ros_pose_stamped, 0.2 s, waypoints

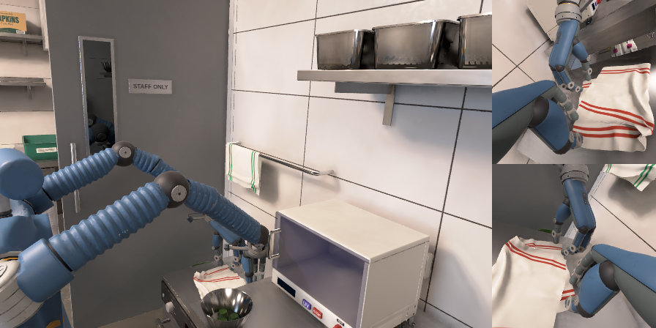R 840 -94 34, 0 -1 -100, 58 82 -1, 36, tips 26 44 198, 37 106 200, 7 106 199, -22 107 194. L 832 84 34, 0 1 -100, -57 82 0, 35, tips 26 -44 198, 37 -106 200, 7 -106 200, -22 -106 194. Camera 90 -1157 859, 54 81 -23, 84 -54 4
right_pose: {position: {x: 0.8401, y: -0.0944, z: 0.0336}, orientation: {x: -0.302, y: -0.953, z: 0.005, w: 0.001}}
right_gripper: {position: 0.0357}
right_thumb: {thumb_x: 0.0263, thumb_y: 0.0442, thumb_z: 0.1984}
right_index: {index_x: 0.0369, index_y: 0.1056, index_z: 0.1999}
right_middle: {middle_x: 0.0072, middle_y: 0.1059, middle_z: 0.1995}
right_ring: {ring_x: -0.0222, ring_y: 0.1067, ring_z: 0.1936}
left_pose: {position: {x: 0.8316, y: 0.0841, z: 0.0341}, orientation: {x: -0.297, y: 0.955, z: 0.002, w: 0.001}}
left_gripper: {position: 0.0354}
left_thumb: {thumb_x: 0.0262, thumb_y: -0.0442, thumb_z: 0.1979}
left_index: {index_x: 0.0370, index_y: -0.1055, index_z: 0.1996}
left_middle: {middle_x: 0.0071, middle_y: -0.1055, middle_z: 0.1998}
left_ring: {ring_x: -0.0222, ring_y: -0.1063, ring_z: 0.1939}

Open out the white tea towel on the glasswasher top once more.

right_pose: {position: {x: 0.8409, y: -0.0945, z: 0.0238}, orientation: {x: -0.302, y: -0.953, z: 0.001, w: -0.001}}
right_gripper: {position: 0.0356}
right_thumb: {thumb_x: 0.0264, thumb_y: 0.0447, thumb_z: 0.1984}
right_index: {index_x: 0.0369, index_y: 0.1057, index_z: 0.1999}
right_middle: {middle_x: 0.0073, middle_y: 0.1055, middle_z: 0.1994}
left_pose: {position: {x: 0.8308, y: 0.0848, z: 0.0282}, orientation: {x: -0.301, y: 0.954, z: 0.002, w: 0.001}}
left_thumb: {thumb_x: 0.0264, thumb_y: -0.0441, thumb_z: 0.1979}
left_index: {index_x: 0.0370, index_y: -0.1056, index_z: 0.1996}
left_middle: {middle_x: 0.0071, middle_y: -0.1056, middle_z: 0.1997}
left_ring: {ring_x: -0.0222, ring_y: -0.1064, ring_z: 0.1939}
